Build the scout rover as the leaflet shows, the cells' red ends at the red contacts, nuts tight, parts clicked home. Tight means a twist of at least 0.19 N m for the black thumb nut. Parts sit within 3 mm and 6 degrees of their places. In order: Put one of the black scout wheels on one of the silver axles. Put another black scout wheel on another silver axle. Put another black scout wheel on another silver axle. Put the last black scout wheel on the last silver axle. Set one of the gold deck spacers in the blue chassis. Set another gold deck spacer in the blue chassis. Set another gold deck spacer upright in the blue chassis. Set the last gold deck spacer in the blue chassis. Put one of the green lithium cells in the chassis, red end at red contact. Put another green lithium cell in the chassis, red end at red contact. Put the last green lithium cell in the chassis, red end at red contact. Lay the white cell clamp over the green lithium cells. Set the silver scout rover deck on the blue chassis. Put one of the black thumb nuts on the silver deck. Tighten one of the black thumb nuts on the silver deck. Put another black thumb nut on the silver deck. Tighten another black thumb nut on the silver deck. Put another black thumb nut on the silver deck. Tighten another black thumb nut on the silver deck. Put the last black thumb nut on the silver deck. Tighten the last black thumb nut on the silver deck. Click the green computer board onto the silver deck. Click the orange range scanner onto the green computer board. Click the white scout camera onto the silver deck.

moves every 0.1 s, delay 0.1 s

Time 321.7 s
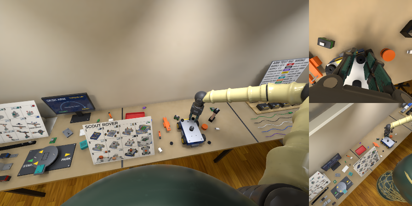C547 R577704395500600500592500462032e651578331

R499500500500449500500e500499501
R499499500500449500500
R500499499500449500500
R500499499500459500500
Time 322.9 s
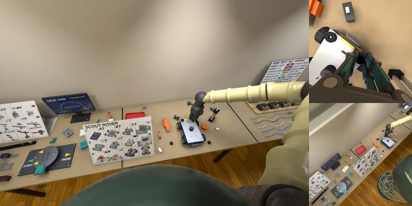C547 R577705395500600500588500547022e650576332

R499499500500548500500
R499499500500551500500
R499499500500551500490e502504498
R499499500500551500500
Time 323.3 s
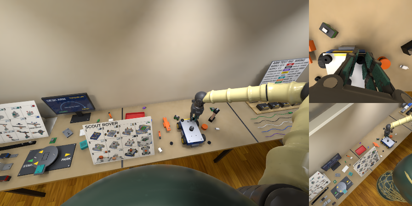C547 R577705395500600500597500477021e650577331

R499499500500551500500
R500499500500551500500
R500500500500551500500
R500500500500551500500
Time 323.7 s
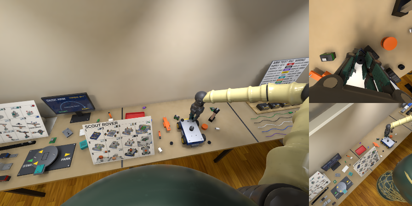C547 R576704395500600500553500415021e651578331

R500500500500551499500
R499499500500551499500
R499499499500551500500
R499499499500551500500
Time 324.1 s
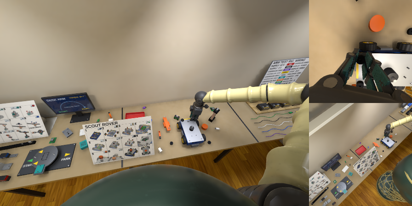C547 R576704395500600500479500402021e651578331

R499499499500551500500
R499499499500550500500e504513493
R499499499500551500500
R500499499500551500500
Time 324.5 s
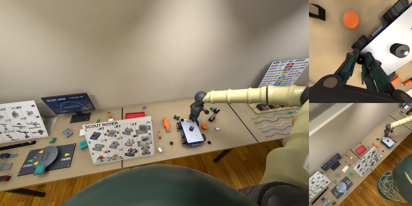C547 R576705395500600500417500445021e652581329

R499499499500551500500
R499499499500551500500e502505497
R499499499500551500500
R499499499500551500500
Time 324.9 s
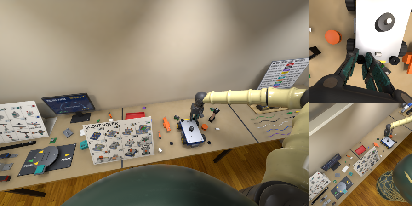C547 R577706395500600500402500519021e653584328

R499499499500551499500
R499499499500550499500
R499499499500551500500e502506497
R499499499500551500500
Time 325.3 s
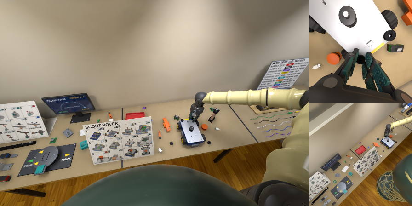C547 R577706395500600500443500582021e653584328

R499499499500551500500
R499499500500551500500
R499499500500549500500
R499499500500533500500
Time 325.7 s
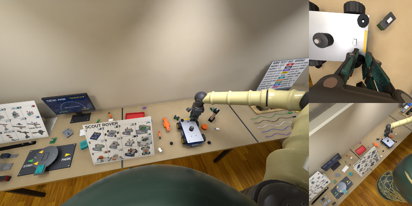C547 R577705395500600500517500599021e654586327

R499499500500513500500
R499499500500503500500
hold
R499499500500499500515
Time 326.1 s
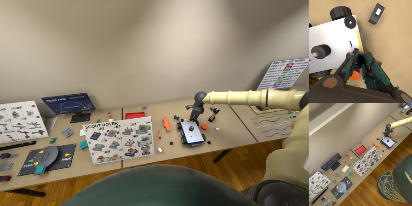C547 R576705395500600500537500593021e654586327

R499499500500490500510
R500499500500478500500e501500499
R500499499500465500500
R500500499500455500500
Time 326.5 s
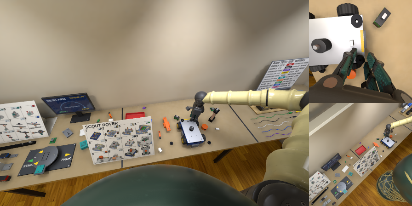C547 R577705395500600500514500599031e654585327

R499499500500451500500e499499501
R499499500500450500500
R500499500500450500500
R500500500500449500500
